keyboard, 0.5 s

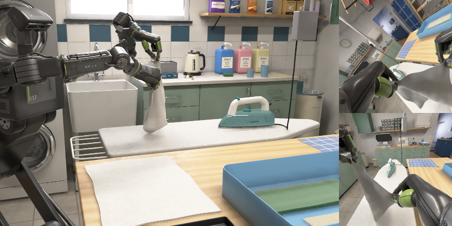R -69 224 1356, 3 74 67, 99 -11 8, 0, tips 13 42 125, 16 54 126, 7 45 63, -10 43 56, -22 42 51. L -56 127 1507, 31 95 9, -92 28 26, 0, tips 8 -44 121, 17 -50 123, 7 -45 63, -10 -43 56, -22 -42 51. Camera 462, 0 24 97, 100 -1 0

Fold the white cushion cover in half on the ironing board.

R> d19 r36 s14 k12 e5 l4 thumb 0 1 0 L> d15 f15 w7 k10 q8 j2 thumb -1 -1 0
